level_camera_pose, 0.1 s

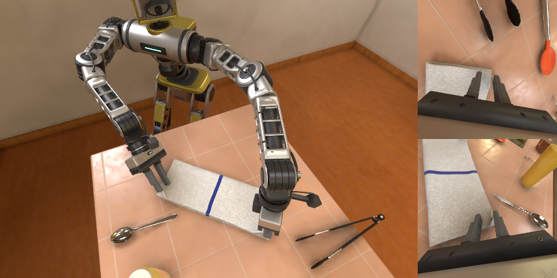R -152 591 250, 43 67 -61, -46 -42 -78, 26. L 151 588 124, 7 96 -29, -36 -24 -90, 26. Camera 628, -1 81 58, 100 2 0
R462648312543567439454458422026 L538647281507596471464476410026

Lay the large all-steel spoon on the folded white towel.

R462643311543565437453456423031 L537642279508594467463471411031
